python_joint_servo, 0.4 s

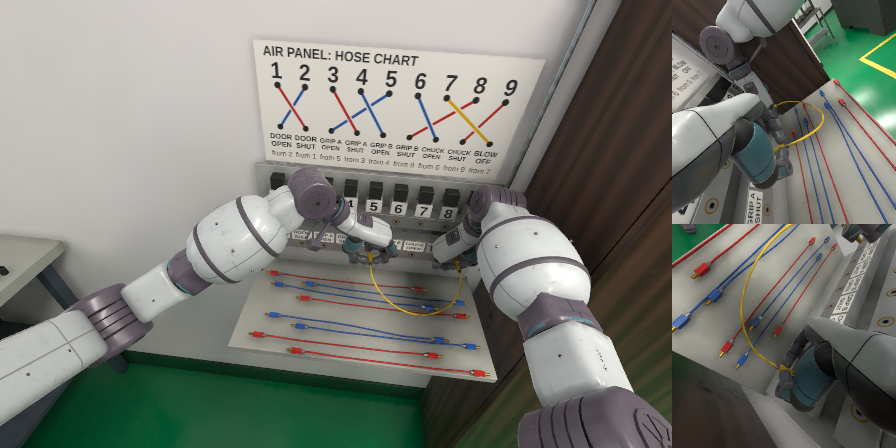R joints 87 15 -65 42 72 -73 -95, 963 -139 106, 47 -32 -82, -23 85 -47, 0, tips 25 46 133, 27 72 136, 9 56 79. L joints 61 26 -36 94 56 -73 -24, 792 57 168, 22 -1 -98, -50 86 -12, 0, tips 25 -44 133, 27 -72 135, 9 -56 80. Torso joints 538. Base. Camera 276 -102 708, 70 35 -63, 48 -88 4
right.servo_j([1.522, 0.262, -1.128, 0.742, 1.264, -1.271, -1.651])
right.gripper.move(0.000)
right.move_thumb(0.025, 0.046, 0.133)
right.move_index(0.027, 0.072, 0.136)
right.move_middle(0.009, 0.056, 0.079)
left.servo_j([1.065, 0.451, -0.627, 1.632, 0.979, -1.268, -0.414])
left.gripper.move(0.000)
left.move_thumb(0.025, -0.044, 0.133)
left.move_index(0.027, -0.072, 0.135)
left.move_middle(0.009, -0.056, 0.080)
torso.move(0.538)
base.move(0.000, 0.000, 0.000)

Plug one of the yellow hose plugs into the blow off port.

right.servo_j([1.517, 0.320, -1.141, 0.892, 1.250, -1.401, -1.478])
right.move_thumb(0.026, 0.056, 0.128)
right.move_index(0.028, 0.064, 0.131)
right.move_middle(0.009, 0.055, 0.079)
left.servo_j([1.061, 0.453, -0.629, 1.647, 0.974, -1.271, -0.403])
left.move_thumb(0.025, -0.046, 0.132)
left.move_index(0.028, -0.068, 0.133)
